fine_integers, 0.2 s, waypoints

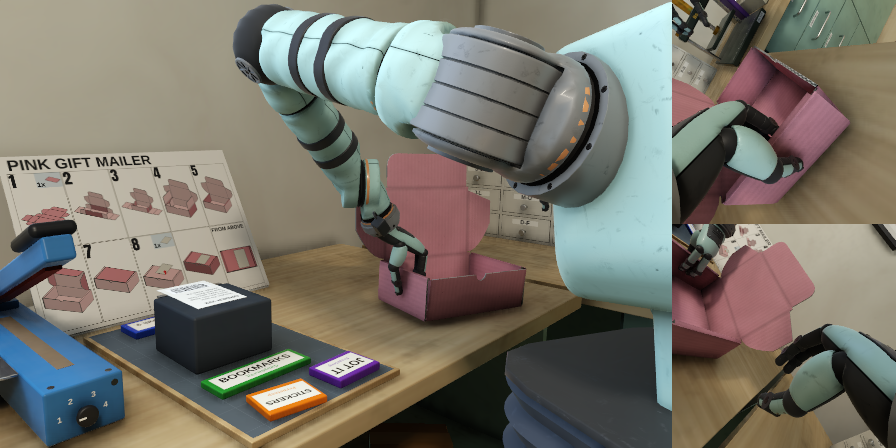R 525 -250 960, 37 22 -90, 58 70 42, 36, tips 13 15 105, 18 63 106, 4 63 105. L 502 84 846, 5 6 -100, -9 99 5, 6, tips 13 -29 104, 17 -48 105, 1 -47 105. Base. Camera -318 511 1118, 92 -34 -17, -34 -94 1
52477,-24990,95957,10045,26325,5085,3557,1269,1526,10457,1789,6347,10562,377,6339,10508,50183,8440,84632,-1337,30819,857,644,1271,-2882,10431,1698,-4824,10478,137,-4747,10521,0,0,0

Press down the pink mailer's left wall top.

52463,-24996,95961,10045,26323,5085,3573,1284,1507,10454,1786,6354,10559,380,6345,10504,50148,8534,86383,-1345,30827,867,859,1271,-2782,10331,1704,-4960,10447,87,-4895,10487,-12,-8,2
